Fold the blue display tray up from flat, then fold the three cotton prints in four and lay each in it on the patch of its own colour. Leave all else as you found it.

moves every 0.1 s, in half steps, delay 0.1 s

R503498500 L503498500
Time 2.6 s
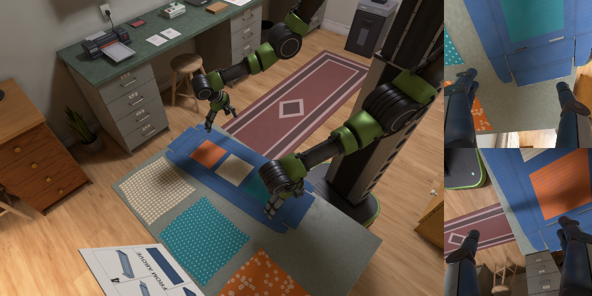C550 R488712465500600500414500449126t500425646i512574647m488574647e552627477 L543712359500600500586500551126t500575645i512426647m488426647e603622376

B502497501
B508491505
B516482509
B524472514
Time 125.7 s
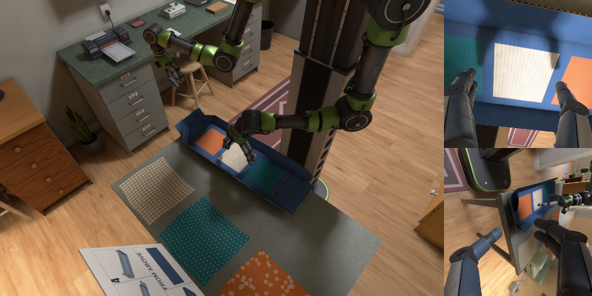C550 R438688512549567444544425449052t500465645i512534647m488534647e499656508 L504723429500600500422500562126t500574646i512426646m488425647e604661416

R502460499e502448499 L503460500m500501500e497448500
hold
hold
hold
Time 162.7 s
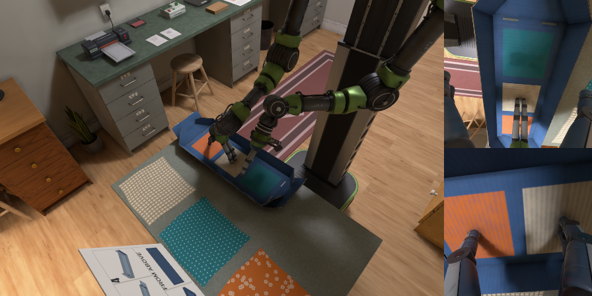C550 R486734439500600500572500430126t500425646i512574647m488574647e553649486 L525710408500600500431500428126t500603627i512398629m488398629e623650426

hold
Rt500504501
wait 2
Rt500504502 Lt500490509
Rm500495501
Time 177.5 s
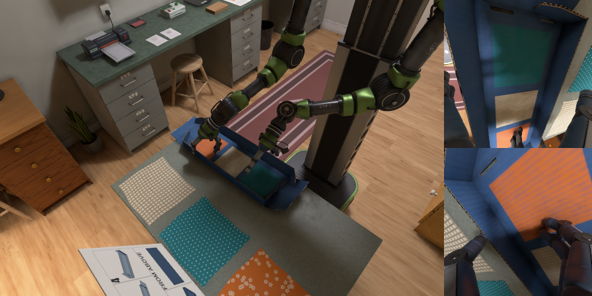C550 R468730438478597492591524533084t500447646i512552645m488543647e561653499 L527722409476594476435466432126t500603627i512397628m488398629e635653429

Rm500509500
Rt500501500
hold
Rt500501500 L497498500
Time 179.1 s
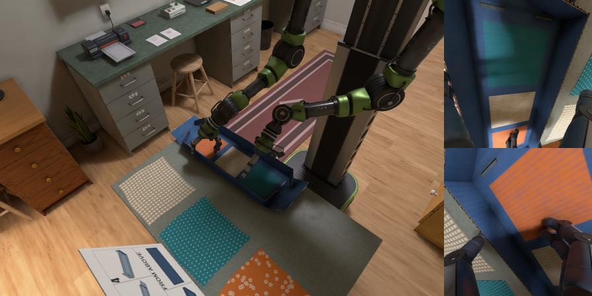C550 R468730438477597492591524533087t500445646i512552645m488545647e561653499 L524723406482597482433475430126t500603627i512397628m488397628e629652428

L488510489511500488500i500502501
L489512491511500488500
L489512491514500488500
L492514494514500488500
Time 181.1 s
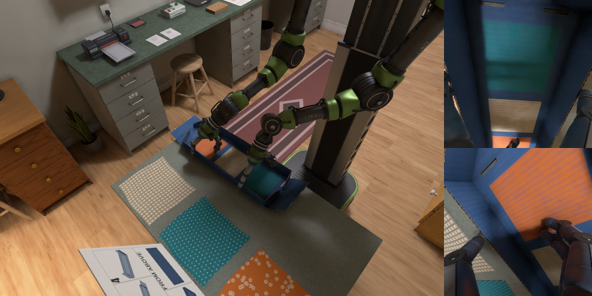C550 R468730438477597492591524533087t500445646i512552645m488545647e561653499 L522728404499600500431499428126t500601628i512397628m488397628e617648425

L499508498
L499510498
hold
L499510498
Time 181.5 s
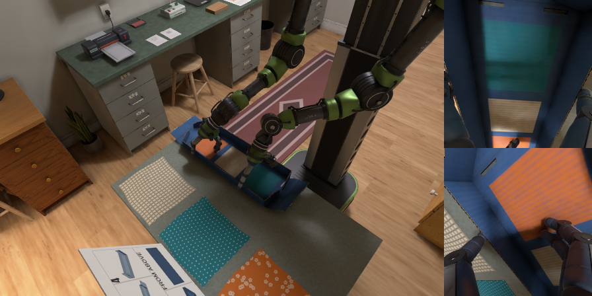C550 R468730438477597492591524533087t500444646i512552645m488545647e561653499 L522728404499600500430499428126t500601628i512398628m488398629e616648425

hold
R502522512
L500510500
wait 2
R500494506
R501482510 L499510498
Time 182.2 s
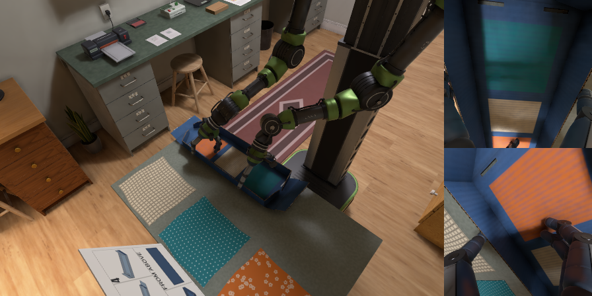C550 R468730438478597492591524533087t500444646i512552646m488545647e561653499 L522729404499600500430500428126t500601628i512398628m488398629e616648425

R498460510
R495436510t500502500 L502510499
R490420513t500492500i500508500m500510500
R486420514t500491500
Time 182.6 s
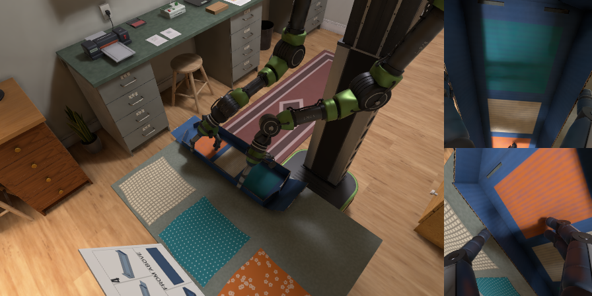C550 R468724440476597491591526532091t500445646i512553647m488552647e564653501 L521729404500600500430500429126t500602628i512398628m488398628e616648425

R486444512t500493499i500507499
R492470506m500503499
L504512502
hold
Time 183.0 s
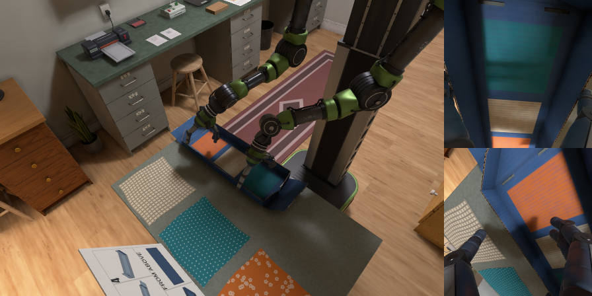C550 R466715441475596491591526532107t500437645i512561646m488561647e565653502 L521729404500600501430500429126t500602627i512398629m488398629e616648424

Rt500500501
hold
R500500503500504500500t500508500i500493500m500494500
R496498511500518497500t500512500i500487500m500487500
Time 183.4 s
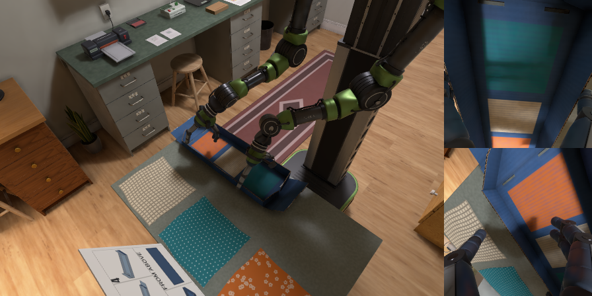C550 R466715441475596491591526531105t500438646i512560646m488560646e565653502 L521729404500600501430500429126t500602627i512398629m488398629e616648424

R493498519500532494500t500511500i500487500m500487500 Lt500496504i500502502m500502502
R491496526500544494500t500512500i500487500m500488500
R489496530500548494500t500512500i500487500m500487500
R489496530502550493500t500512500i500487500m500488500
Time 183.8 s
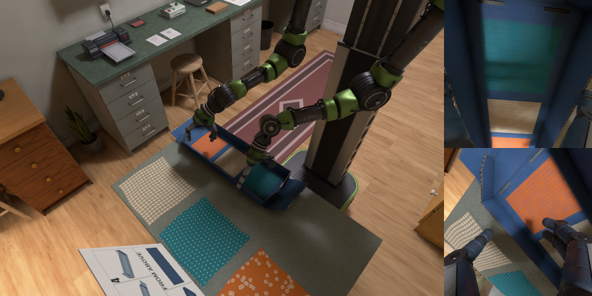C550 R464715445477597496596523512073t500454646i512544646m488545646e563653500 L521729404499600500430500428126t500603627i512396627m488396627e616648424

R489494530502550493500t500512500i500488500m500488500 L507510502
R489496530502550493500t500512500i500489500m500489500
R489496530502550493500t500505499i500496500m500496500
R489496530502550493500t500501500
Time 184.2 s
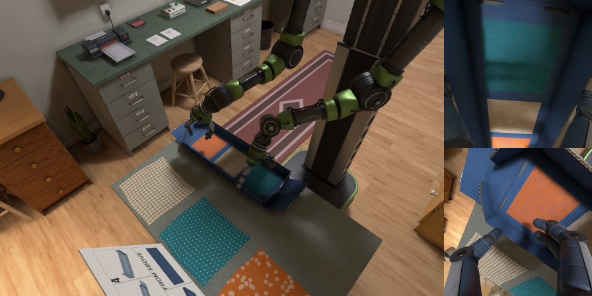C550 R462714450480598502597520486048t500467645i512531646m488532646e559652497 L521729404499600500430499428126t500603627i512396627m488396627e616648425

R489496530502548493500t500504500i500498500m500498500
R489494530502548493500t500516497i500489498m500488498
R489496530501548492500t500503500i500497500m500496500 L507512502
R488496529499550493500
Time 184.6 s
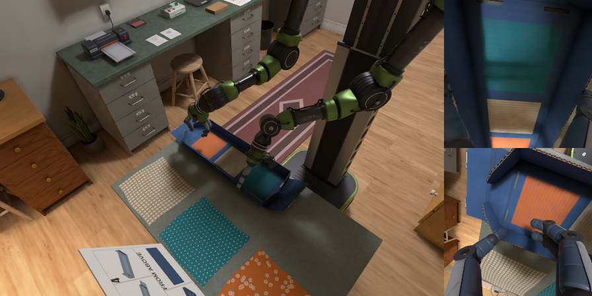C550 R461714455486599507590516460032t500476644i512525646m488526646e554651494 L521729404499600500430499428126t500603627i512396627m488396627e616648425

R488498529498550494500m500503501
R488500526495548497500
R487502524490548498500
R485502523489548499500
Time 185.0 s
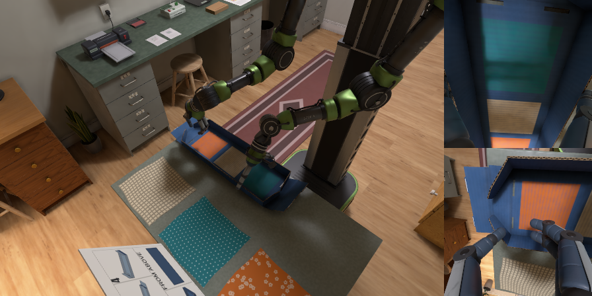C550 R459714460491599507577512437041t500470645i512528646m488528647e549649492 L521729404499600500430499428126t500604626i512396627m488396627e616648425

R484502521486548499500i500501500
R484502521486548499500
R485504523486546499500
R485504523487546500500
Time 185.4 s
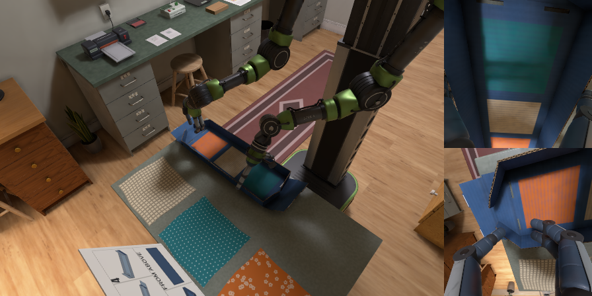C550 R456715463492600502558506418041t500470645i512529646m488528647e544647491 L521729404499600500430499428126t500604626i512396627m488396627e616648425

R485504523487548500500
R487504522486548499500
R484502521484548500500
R486502520484546500500
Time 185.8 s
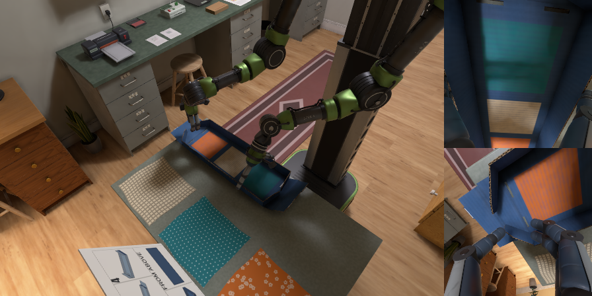C550 R453715466492600496534499406041t500470645i512529646m488528647e540646491 L521729404499600500430499428126t500604626i512396627m488396627e616648425

R484502521486548502500
R486502520487548500500
R487504522486548499500
R487504522486546499500
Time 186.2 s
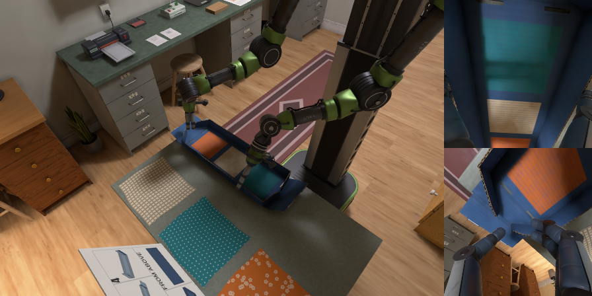C550 R450716470489599490505490401041t500470645i512529646m488528647e536644492 L521729404499600500430499428126t500604626i512396627m488396627e616648425

R485504523486548499500
R485502523486548499500
R487504522486548499500
R486504520486546502500
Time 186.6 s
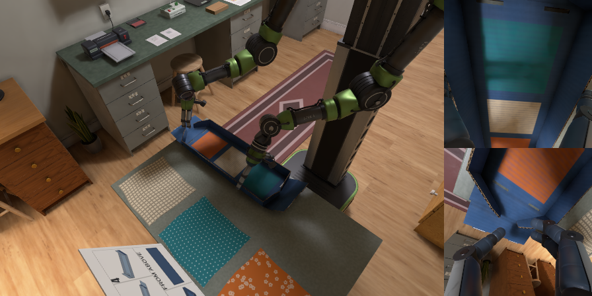C550 R448717473487598485482483403041t500470645i512529646m488528647e532643493 L521729404499600500430499428126t500604626i512396627m488396627e616648425

R487510519487546500500
R489526518487542500500
R492542515487540498500 Lt500493505i500505504
R492556512487536498500
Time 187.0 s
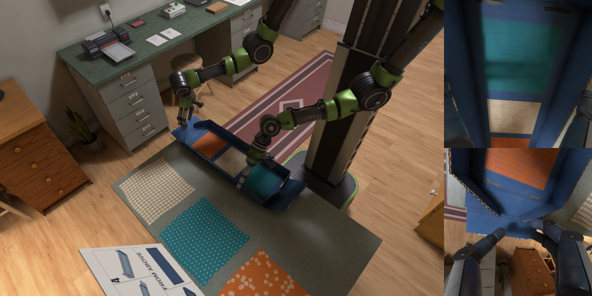C550 R446721476483597482460476412041t500470645i512529646m488528647e529641495 L521729404499600500430499428126t500604626i512396627m488396627e616648425

R492554509490532498500
R495538507493522498500
Ri500501501 Lt500497503m500505504
R503512500
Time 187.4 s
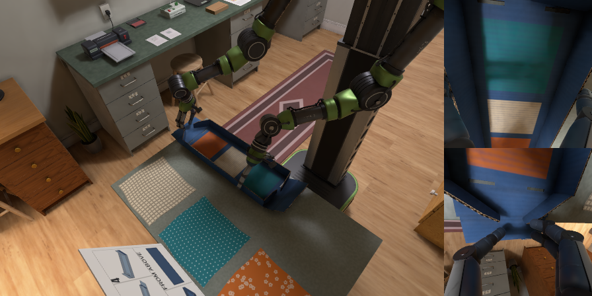C550 R445727477481596480447473420041t500470645i512528646m488528647e524638495 L521729404499600500430499428126t500600629i512397628m488397628e616648425

L504510499
hold
hold
L506510500
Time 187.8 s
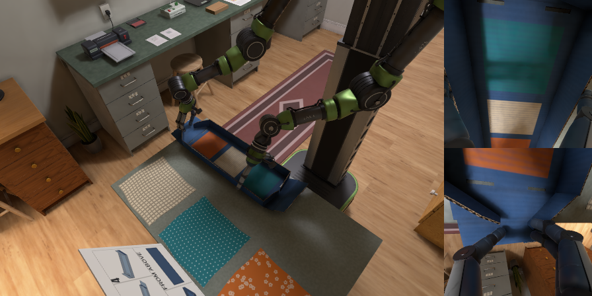C550 R445728477481596480447473420041t500470645i512529647m488528647e523638495 L521730404499600500430500428126t500603627i512397628m488397628e616648425

Lt500494505i500503502m500503502
R502490499
R502478499
R501470502
R501470504
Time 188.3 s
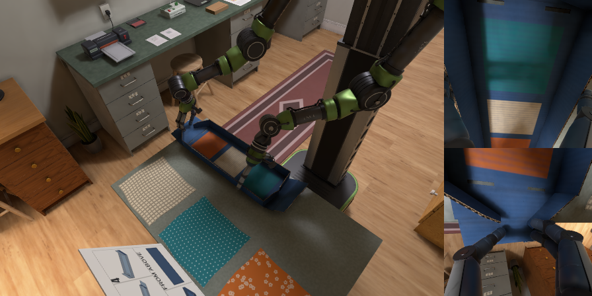C550 R444726477481596480447473420041t500470645i512529647m488528647e525639495 L521729404499600500430500428126t500603627i512398629m488398629e616648425

R496478511
R490488516
R486504517 Lt500494505i500500501m500501500
R486516514
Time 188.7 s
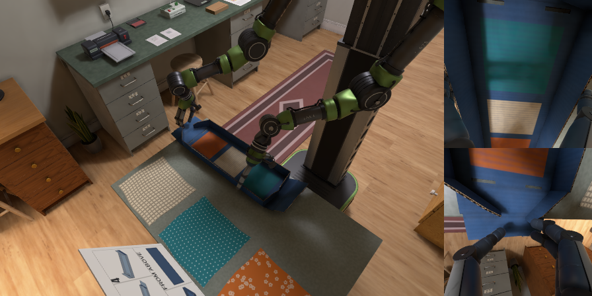C550 R443723479481596480447473420041t500470645i512529647m488528647e524639496 L521729404499600500430500428126t500603627i512398629m488398629e616648425

R492524509
R498526504 L506510500i500504503m500499500
R503520500
hold
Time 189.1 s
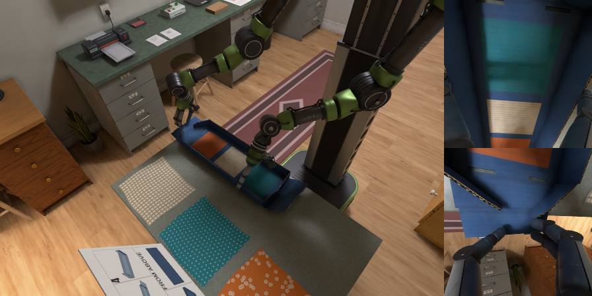C550 R442727481482596480447473420041t500470645i512529647m488528647e521636496 L521730404499600500430499428126t500602627i512396627m488396627e616648425

L507510502m500505504
R504504499
L506512500
Ri500502501
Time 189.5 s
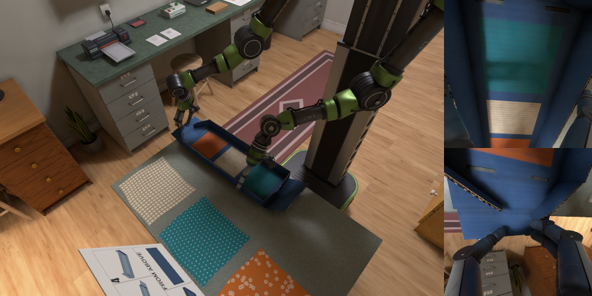C550 R442728481481596480447473420041t500470645i512527646m488528647e521636496 L521730404499600499430499428126t500602627i512396627m488396627e616648425

Ri500503501
hold
R502496499
R503488500500502500500i500504501
R499480498
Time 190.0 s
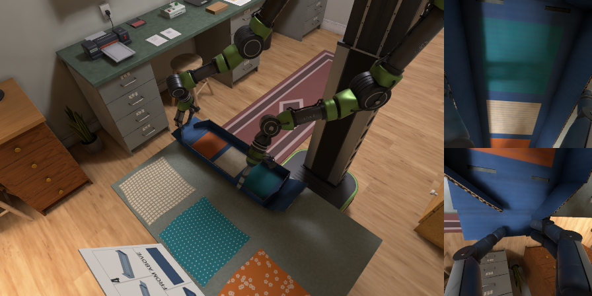C550 R442728481481596480447473420041t500470645i512528647m488528647e521636496 L521730404499600500430499428126t500603627i512396627m488396627e616648425

R488480492i500503500
R476488484i500500499
R471502478i500498499
R478512477
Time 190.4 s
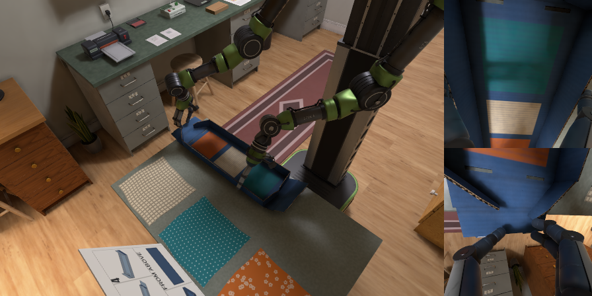C550 R440726479481596480446473420042t500470645i512531647m488528647e517633495 L521730404499600500430499428126t500603627i512396627m488396627e616648425

R492514481
R507514486
R521508490
R530504493
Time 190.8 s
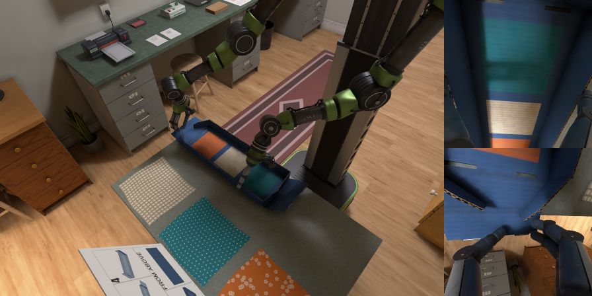C550 R438728476481596480446473420042t500470645i512529646m488528647e514630493 L521730404499600500430499428126t500603627i512396627m488396627e616648425

R536500493
R537498495
R536498496
R534498497
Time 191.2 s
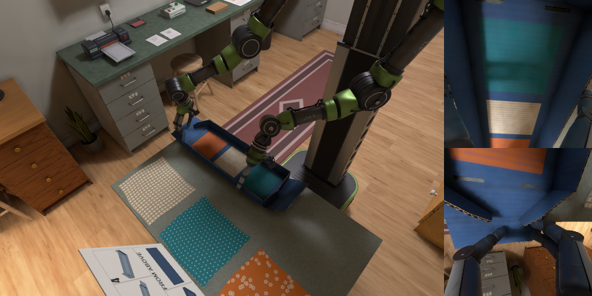C550 R443728475481596480446473420042t500470645i512529646m488528647e521636494 L521730404499600500430499428126t500603627i512396627m488396627e616648425

R533496496
R530496493
R529496488
R530498483
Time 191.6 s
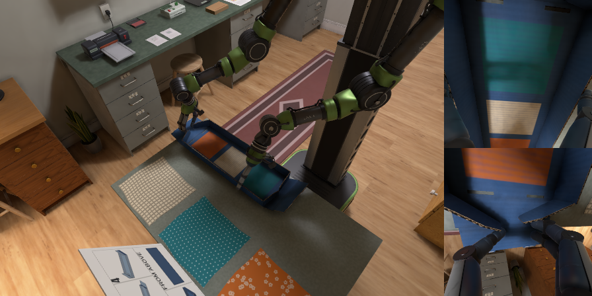C550 R448728474481596480446473420042t500470645i512529646m488528647e527640495 L521730404499600500430499428126t500603627i512396627m488396627e616648425

R529498478
R527500477
R526500475
R526500475t500499500
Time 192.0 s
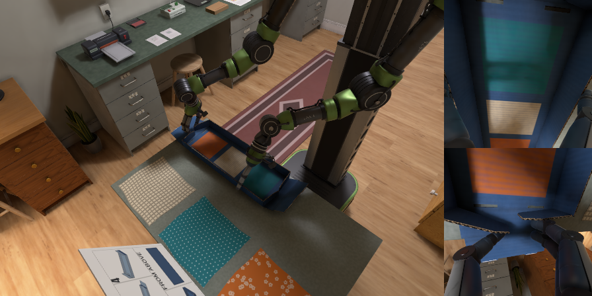C550 R452728471481596480446473420041t500470645i512529646m488528647e531642494 L521730404499600500430499428126t500603627i512396627m488396627e616648425

R526500478
R523498481
R517498486
R512498490i500500501
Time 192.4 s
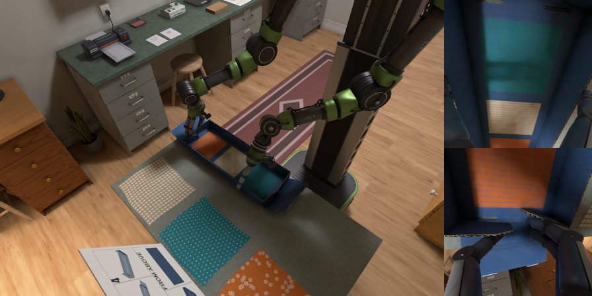C550 R455728468481596480446473420042t500470645i512529646m488528647e534644494 L521730404499600500430499428126t500603627i512396627m488396627e616648425

hold
Rt500501500
hold
hold
